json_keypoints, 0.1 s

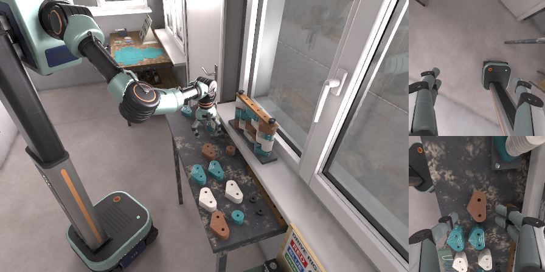R 377 -515 113, 3 -1 -100, 82 -57 3, 67, tips 0 -43 145, 12 42 147, -12 42 147. L 424 326 177, 0 0 -100, 0 -100 0, 126, tips 0 75 145, 12 -74 147, -12 -74 147. Base. Camera -296 -1039 782, 61 49 -62, 62 -78 0
{"right": {"points": [374.2, -513.7, 233.0, 341.3, -490.0, 111.8, 413.2, -539.7, 114.2], "thumb": [0.0, -42.9, 145.4], "index": [11.5, 41.6, 146.6], "middle": [-11.5, 41.7, 146.8]}, "left": {"points": [423.9, 325.8, 297.0, 423.9, 252.7, 177.0, 423.9, 398.8, 177.0], "thumb": [0.0, 75.1, 145.4], "index": [11.5, -74.1, 146.5], "middle": [-11.5, -74.1, 146.5]}, "base": [0.0, 0.0, 0.000]}

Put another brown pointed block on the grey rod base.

{"right": {"points": [369.8, -525.2, 194.8, 334.6, -500.4, 74.5, 406.6, -550.1, 75.0], "thumb": [0.0, -42.7, 145.4], "index": [11.5, 41.9, 146.6], "middle": [-11.5, 42.0, 146.8]}, "left": {"points": [424.4, 326.1, 296.7, 424.3, 253.1, 176.7, 424.3, 399.2, 176.7]}}
